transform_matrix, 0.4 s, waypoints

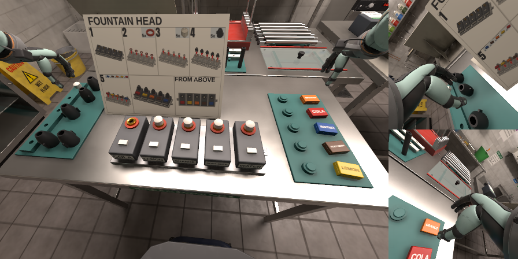R 678 -370 116, 0 0 -100, 96 -26 0, 59, tips 13 3 105, 18 75 105, 4 75 105. L 594 456 133, 0 -2 -100, -100 -4 0, 43, tips 13 -11 105, 18 -67 106, 3 -67 105. Base. Head 5 37. Camera 226 8 405, 59 7 -81, 9 -100 -3
right matrix: 0.265 0.964 0.001 0.678 0.964 -0.265 -0.003 -0.370 -0.003 0.002 -1.000 0.116; gripper: 0.059; thumb: 0.013 0.003 0.105; index: 0.018 0.075 0.105; middle: 0.004 0.075 0.105
left matrix: 0.037 -0.999 -0.001 0.594 -0.999 -0.037 -0.019 0.456 0.019 0.002 -1.000 0.133; gripper: 0.043; thumb: 0.013 -0.011 0.105; index: 0.018 -0.067 0.106; middle: 0.003 -0.067 0.105
base: 0.000 0.000 0.000
head: 0.090 0.648

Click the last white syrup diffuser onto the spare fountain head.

right matrix: 0.265 0.964 0.001 0.678 0.964 -0.265 -0.003 -0.370 -0.003 0.001 -1.000 0.116
left matrix: 0.371 -0.928 0.006 0.680 -0.928 -0.371 0.004 0.533 -0.001 -0.007 -1.000 0.115; gripper: 0.042; thumb: 0.013 -0.012 0.105
